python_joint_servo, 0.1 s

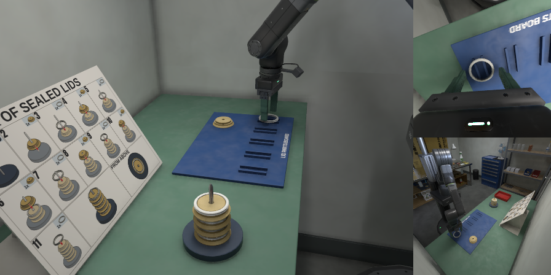R joints 20 59 80 1 41 -10, 547 -244 802, 0 1 -100, 17 99 1, 77. Torso joints 490. Base. Camera 387 800 1226, 31 -84 -44, -94 -33 -4
arm.servo_j([0.346, 1.035, 1.399, 0.010, 0.709, -0.182])
arm.gripper.move(0.077)
torso.move(0.490)
base.move(0.000, 0.000, 0.000)

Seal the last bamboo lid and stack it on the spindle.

arm.servo_j([0.345, 1.053, 1.400, 0.007, 0.690, -0.179])
